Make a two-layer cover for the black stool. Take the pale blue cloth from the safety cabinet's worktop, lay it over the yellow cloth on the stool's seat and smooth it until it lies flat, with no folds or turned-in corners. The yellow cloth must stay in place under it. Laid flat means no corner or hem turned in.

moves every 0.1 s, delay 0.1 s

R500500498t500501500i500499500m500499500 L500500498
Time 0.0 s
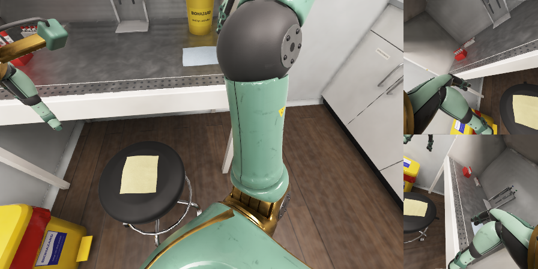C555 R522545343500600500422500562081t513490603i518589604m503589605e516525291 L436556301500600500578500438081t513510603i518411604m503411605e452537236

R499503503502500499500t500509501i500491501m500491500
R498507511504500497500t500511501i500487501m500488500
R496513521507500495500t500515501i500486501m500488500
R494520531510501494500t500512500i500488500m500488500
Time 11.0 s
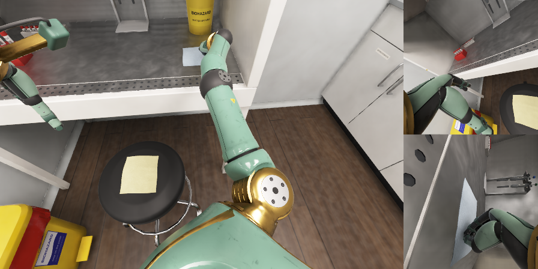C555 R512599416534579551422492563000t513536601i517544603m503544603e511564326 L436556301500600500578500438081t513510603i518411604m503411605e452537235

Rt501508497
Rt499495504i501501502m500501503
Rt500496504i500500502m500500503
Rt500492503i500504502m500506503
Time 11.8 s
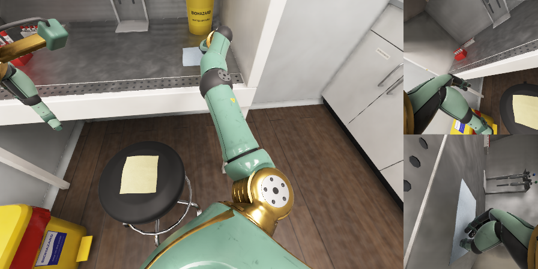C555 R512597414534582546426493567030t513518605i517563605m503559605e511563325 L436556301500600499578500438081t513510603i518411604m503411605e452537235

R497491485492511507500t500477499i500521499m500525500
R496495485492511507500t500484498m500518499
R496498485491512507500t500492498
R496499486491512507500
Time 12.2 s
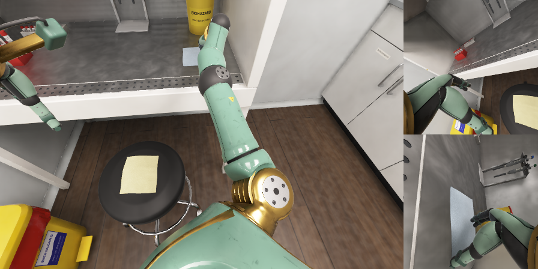C555 R510594409532590530439495579081t513492604i517589604m503588606e510561324 L436556301500600500578500438081t513510603i518411604m503411605e452537235

R496499486491512506500
R496499485491511507500
R496500484492511507500
R496501484492511507500
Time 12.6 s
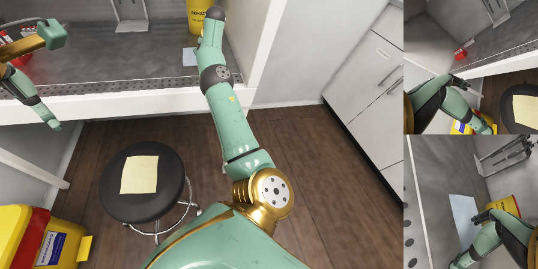C555 R508593403526596512454501589081t513490603i517590604m503590605e511561324 L436556301500600500578500438081t513510603i518411604m503411605e452537235

R497504487494509505500
R499509491496505503500
R500508494498502502500
hold
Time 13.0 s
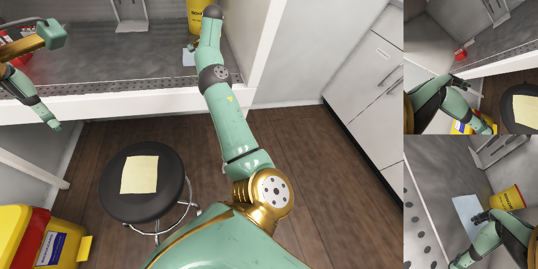C555 R507596400521598501464506593081t513490603i517590604m503590605e510561324 L436556301500600500578500438081t513510603i518411604m503411605e452537235

R501500496500500500500
hold
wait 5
R500502497
R500504497
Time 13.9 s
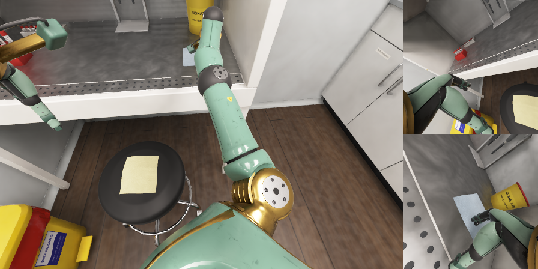C555 R507596400520598501464507593081t513490603i517590604m503590605e510561324 L436556301500600500578500438081t513510603i518411604m503411605e452537235

R501505496
R501504496
R500504496
R500505496
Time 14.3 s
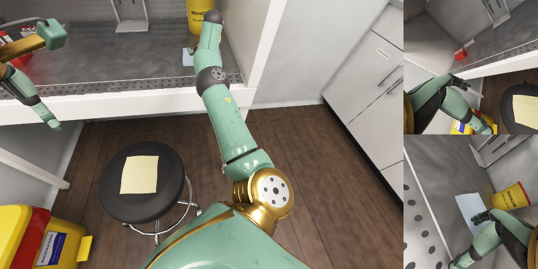C555 R507598400520598501464507593081t513490603i517590604m503590605e509562324 L436556301500600500578500438081t513510603i518411604m503411605e452537235

R500505497
R501506497
R501500498i501499500
R500500498i502498501m501499501
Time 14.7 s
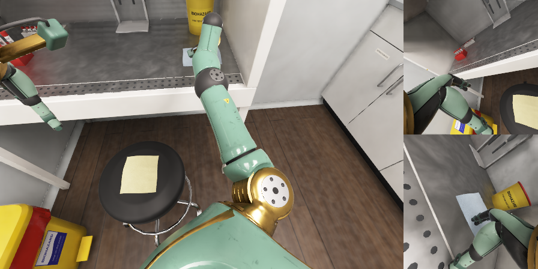C555 R507599400520598502464505593081t513490603i517591604m503591605e509563325 L436556301500600500578500438081t513510603i518411604m503411605e452537236

hold
hold
Ri501498501
hold
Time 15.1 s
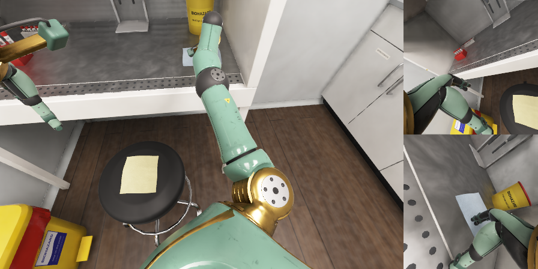C555 R507599400520598501465506593081t513490603i518589604m503590605e509562325 L436556301500600500578500438081t513510603i518411604m503411605e452537235

hold
R501502496
hold
R501502494
R500502492m500498499
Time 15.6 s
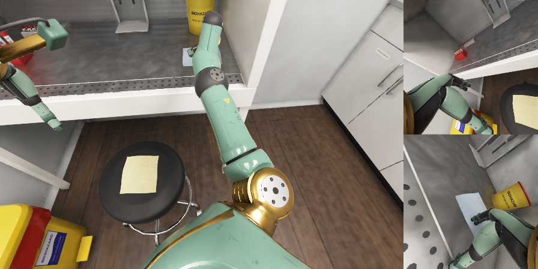C555 R507599400520598502465506593081t513490603i518589604m503591605e508562324 L436556301500600500578500438081t513510603i518411604m503411605e452537235

R500502489
R500502488
R500501487m500501500
R500501486i501497501
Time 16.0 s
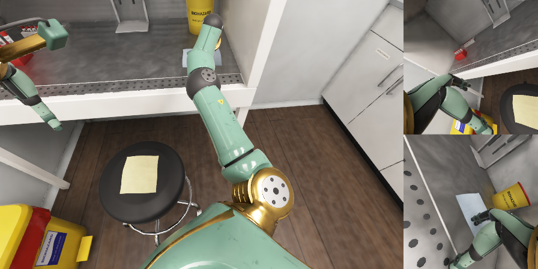C555 R507599397520598502465506593081t513490603i518590604m503588605e502560321 L436556301500600500578500438081t513510603i518411604m503411605e452537236

R500502486
R500502487
R500501490
R500501493i501496501
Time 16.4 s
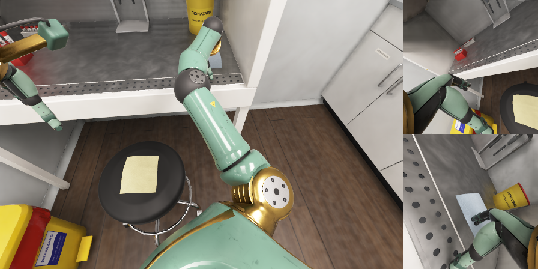C555 R506599392520598502464505593081t513490603i518590604m503590605e498558317 L436556301500600500578500438081t513510603i518411604m503411605e452537236

R500502495
hold
hold
hold
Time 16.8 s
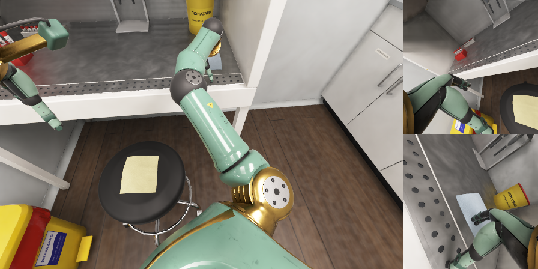C555 R506599391520598502465506593081t513490603i518589604m503590605e497558317 L436556301500600500578500438081t513510603i518411604m503411605e452537236

Ri501496501
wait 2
Ri501496501
Ri501494501
Ri501493502
Ri501491502
Ri500489503
Ri500489503
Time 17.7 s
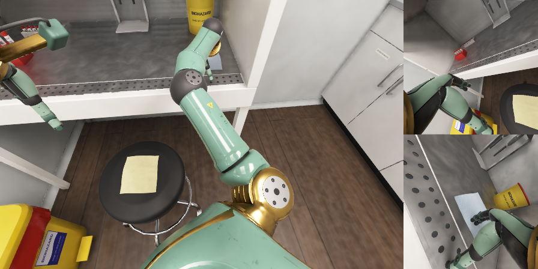C555 R506599391520598502464505593081t513490603i518586604m503590605e497558317 L436556301500600500578500438081t513510603i518411604m503411605e452537236

Ri500488503
Ri501490502
hold
Ri501493501
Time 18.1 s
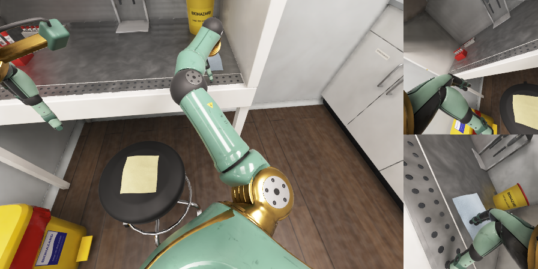C555 R506598392520598502464505593081t513490603i518580606m503590605e497558317 L436556301500600500578500438081t513510603i518411604m503411605e452537236

Ri501494501
hold
hold
Ri501495501
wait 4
Ri501496500
hold
hold
hold
Ri500494501
hold
Ri500493502
hold
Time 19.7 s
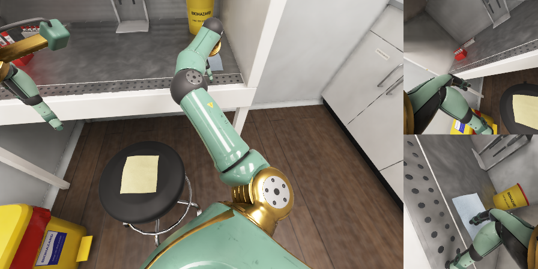C555 R506598392520598502464505593081t513490603i517580606m503590605e497558317 L436556301500600500578500438081t513510603i518411604m503411605e452537236

Ri501494501
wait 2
Ri501496500
Ri501496501
hold
Ri501495501
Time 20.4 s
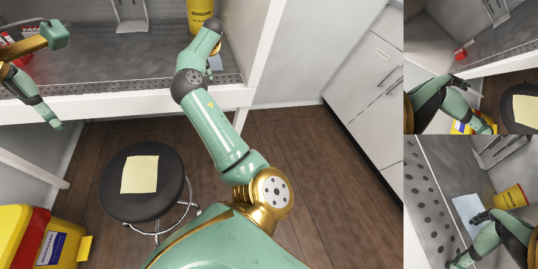C555 R506598392520598502464505593081t513490603i518580606m503590605e497558317 L436556301500600500578500438081t513510603i518411604m503411605e452537236

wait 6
Ri500496501
hold
hold
R501497498499500500500t500511502i500493501m500493501
R502494499499499499500t500517501i501491499m500487500
R505490503501496498500t500516501m500487500
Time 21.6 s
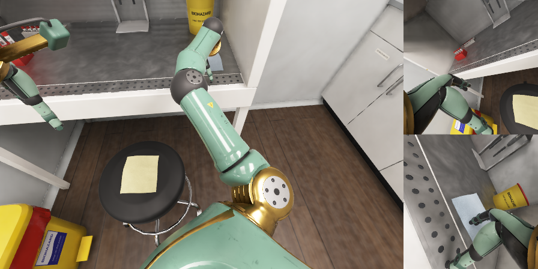C555 R506598391520598502464505593074t513494604i517576607m503587605e498557317 L436556301500600500578500438081t513510603i518411604m503411605e452537236

R508487508504491498500t500512500i500497498m500488500
R510490513506487498500i500498499m500489500
R511496518507485497500t500505500i500497500m500495500
R511500521507485497500m500495500
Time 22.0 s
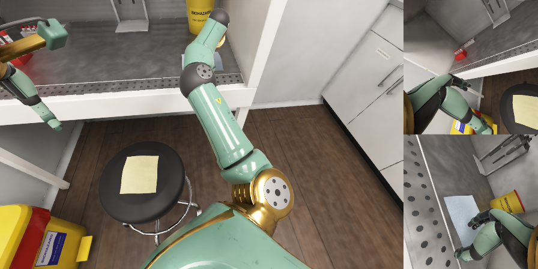C555 R510594397522597511451502587049t513509604i518570605m503571605e506556321 L436556301500600500578500438081t513510603i518411604m503411605e452537235

R510502520507486497500t500505500i500496500m500499500
R508506513506489498500t500501500i500499500m500498500
R505509506504493499500t500507500i500495500m500498500
R502506501t500498500i500501500m500499500
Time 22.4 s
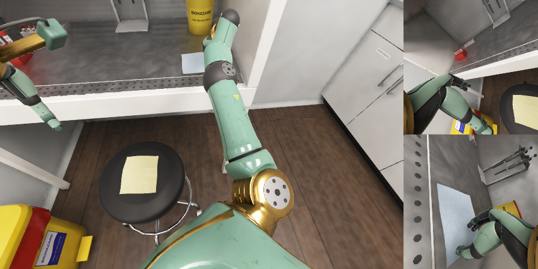C555 R513596405522595523435497576043t513512605i518567605m504569605e514560325 L436556301500600500578500438081t513510603i518411604m503411605e451537235

Rt500498500
hold
hold
hold
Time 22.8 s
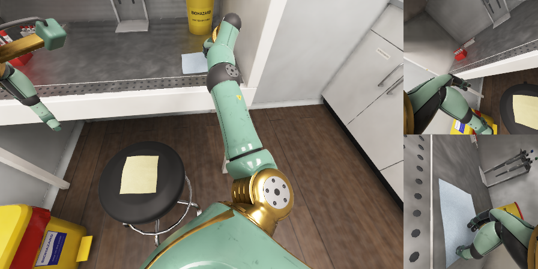C555 R514597406522594524434496575044t513511605i518568605m504568605e515560326 L436556301500600500578500438081t513510603i518411604m503411605e451537235

hold
R501500495
R502501493501500501500
R502502493
R502503494
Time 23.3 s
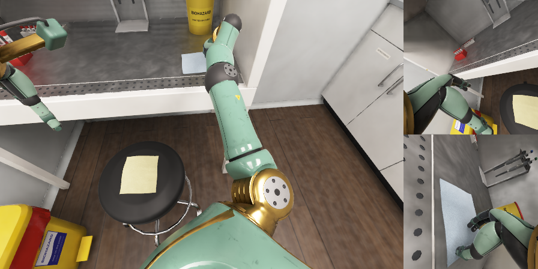C555 R514597405521594525435495575044t513511605i518568605m504568605e512559324 L436556301500600500578500438081t513510603i518411604m503411605e451537235

R502504496
R501504497
R500504497
R500504497
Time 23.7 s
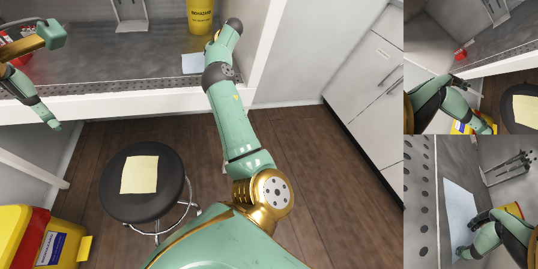C555 R515599405521594525434495575044t512511604i518568605m504568605e512559324 L436556301500600500578500438081t513510603i518411604m503411605e452537235

R501506498
R501500498
Rt503498500
Rt503498500
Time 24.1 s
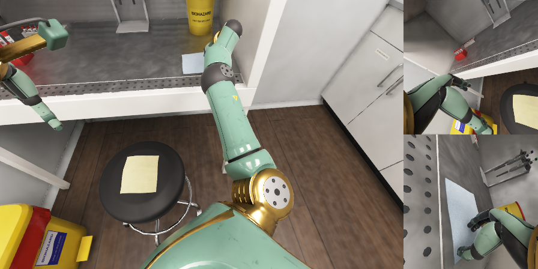C555 R515599405522594525434495575044t511512604i518568605m504568605e512560325 L436556301500600500578500438081t513510603i518411604m503411605e452537236

Rt503499500
R500500498
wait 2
R500502498
Rt502499501
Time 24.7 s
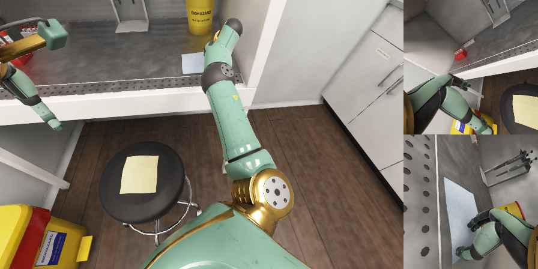C555 R514599405522594525434495575045t512511604i518568605m504568605e512560325 L436556301500600500578500438081t513510603i518411604m503411605e452537235

R501503498
R501503498t503499501
hold
R501504499
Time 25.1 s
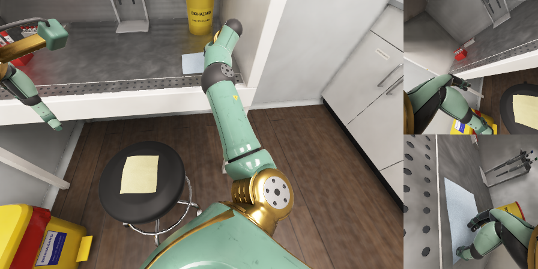C555 R514599405522594525434495575044t511512605i518568605m504568605e512560325 L436556301500600500578500438081t513510603i518411604m503411605e452537236

Rt504498500
Rt505498500
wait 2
Rt506498500
R501503499500500500500
R501503499499501499500
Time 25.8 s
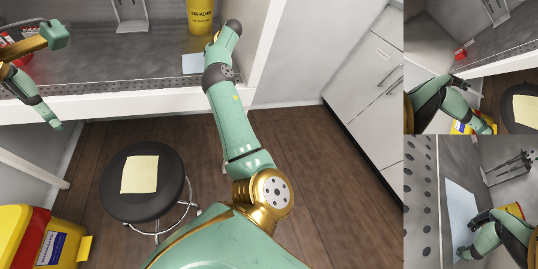C555 R514599405522594524434496575044t511512604i518568605m504568605e512560326 L436556301500600500578500438081t513510603i518411604m503411605e452537236

Rt506498501
R501504499t506498501
hold
R501504499
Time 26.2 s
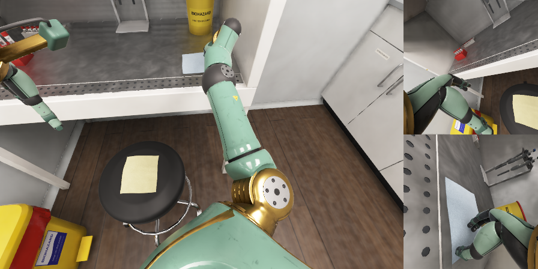C555 R514599405523594524435497576044t513511605i518568605m504568605e512561326 L436556301500600500578500438081t513510603i518411604m503411605e452537236

hold
Ri500499500
Rt502504500i500495500m500495500
R501504499500500501500t500504500
Ri500495500m500495500
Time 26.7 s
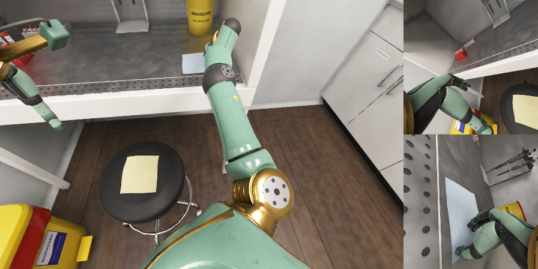C555 R514599405523594523435497576042t513511605i518567605m504566605e513561326 L436556301500600500578500438081t513510603i518411604m503411605e452537236

Rt500505500i500495500m500495500
Ri500495500m500495500
Rt501505500m500495500
Rt501505500i500495500m500495500
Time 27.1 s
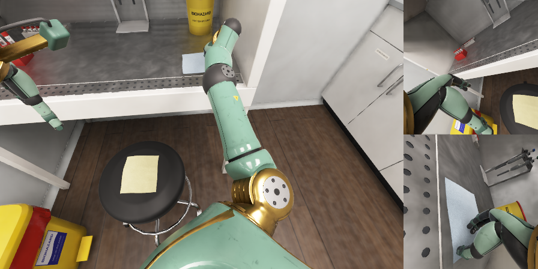C555 R514599405522595524435497576036t511514605i517564605m504560605e513561326 L436556301500600500578500438081t513510603i518411604m503411605e452537237

Rt501505500i500495500m500495500
Rt501506500i500494500m500495500
Rt502506500m500495500
Rt501506500i501493500m500495500
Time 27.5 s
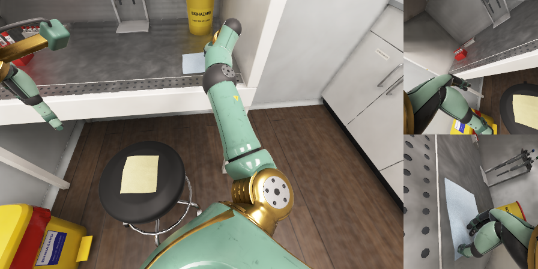C555 R514599405522595524435496576028t511518605i517563606m504554605e513561326 L436556301500600500578500438081t513510603i518411604m503411605e452537237

Rt501506500m500495500
Rt501506500i501492500m500495500
R502505498t501506500i500491499m500495500
Rt501506500i500490499m500495500
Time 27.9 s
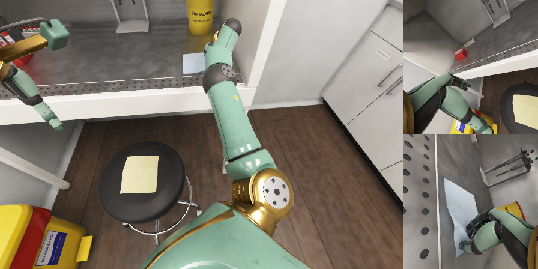C555 R514599406522595524435496576018t512524605i517561607m504548605e513560326 L436556301500600500578500438081t513510603i518411604m503411605e452537236

Rt500506500i500489499m500495500
Rt500506500m500495500
Rt500506500i501490499m500494500
Rt500506500i501489499m500495500
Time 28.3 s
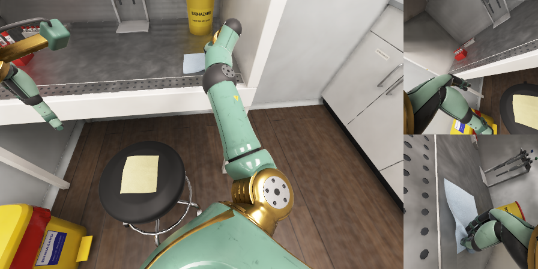C555 R514599406522595524435495576007t513530605i517557607m504542606e513560326 L437556301500600500578500438081t513510603i518411604m503411605e452537237

Rt500507499i501489498
Rt500508499i501488498
Rt500508499i500487498
hold
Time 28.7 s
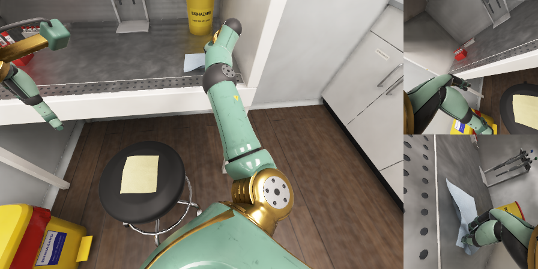C555 R514598406522594525435495576000t513534606i518550607m503541607e513560326 L436556301500600500578500438081t513510603i518411604m503411605e452537237

Rt499503499i500490498
Rt499506498i500492498m500496498
Rt500513496i500490497m500494497
Rt501519494i499487495m501493496
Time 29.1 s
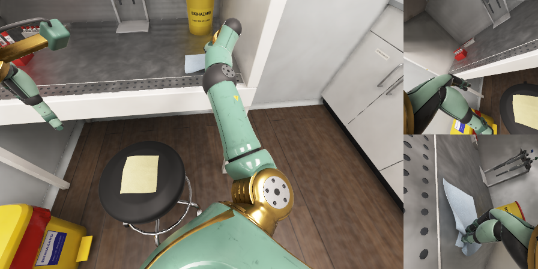C555 R514599406522595524435496576000t514535606i518547607m503541607e513560326 L436556301500600500578500438081t513510603i518411604m503411605e452537236

Rt501521493i499486495m501493496
hold
hold
hold
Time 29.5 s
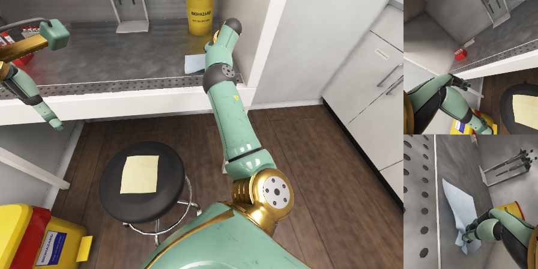C555 R514598406522594524435495576000t514537605i519548607m503539606e513560326 L436556301500600500578500438081t513510603i518411604m503411605e452537237

hold
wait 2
R500503498
R501505498
hold
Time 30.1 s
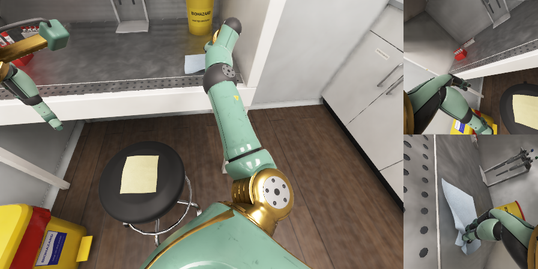C555 R514598406522595524435496576000t515537605i520547607m503539606e513560326 L436556301500600500578500438081t513510603i518411604m503411605e452537236

R501504497
hold
R501503498
R501501498
R500498497
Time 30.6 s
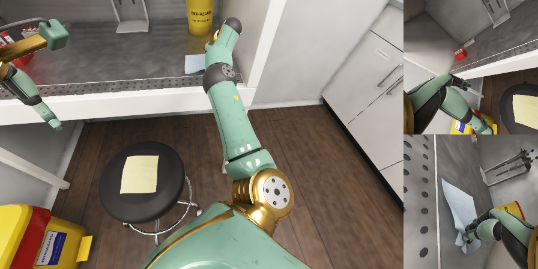C555 R514598405522595524435496576000t515537605i520547607m503538606e513560326 L436556301500600500578500438081t513510603i518411604m503411605e452537236

R499492495
R498483492
R496473488t499514496i497488496m501496498
R494467485t499510497i497490497m501497498
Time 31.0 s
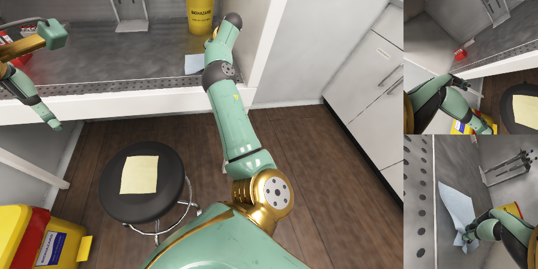C555 R514593403522595523435497576000t515537605i520547607m503538606e511556322 L436556301500600499578500438081t513510603i518411604m503411605e451537234

R494466483500499500500
R493468481499498500500t499512496
R493470477498497501500t499513496i498489496
R493472474497496501500t500514495i498488496m501496498
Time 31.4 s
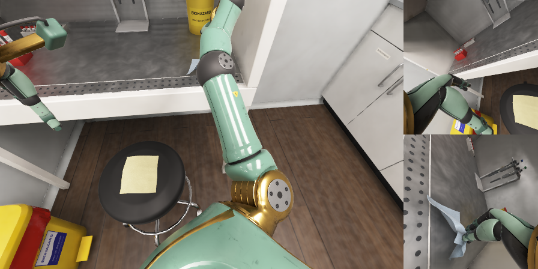C555 R511579397522595523433497574000t514537605i519547607m503539606e509548318 L436556301500600500578500438081t513510603i518411604m503411605e452537235

R492474472497495501500t500516494i498487495m501495497
R492476471496494501500t500517494i498485495
R492476471496494501500t500518493i498484494
R492477472496495500500
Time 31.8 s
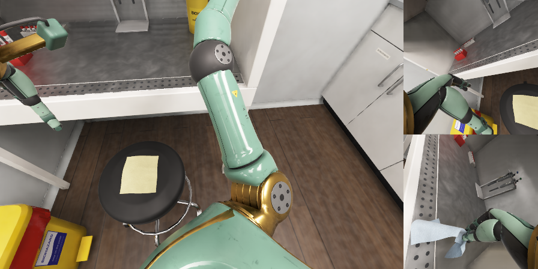C555 R507567385518596520428500569000t515537605i518548607m504539606e507541311 L436556301500600500578500438081t513510603i518411604m503411605e452537235

R494482477497496500500
R496488484498497501500
R498494491t500516494i499485495
Rt499512496i500488496m500496498
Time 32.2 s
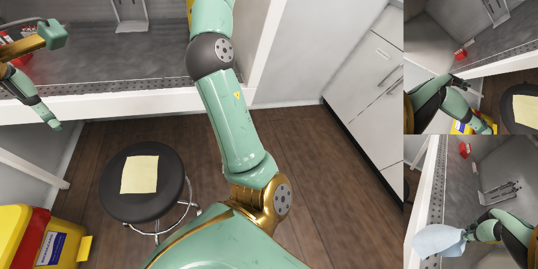C555 R505560377517597518424501565000t515538605i517548607m504539606e507538308 L436556301500600500578500438081t513510603i518411604m503411605e452537235

Rt499510497i500489497
hold
Rm500497498
hold
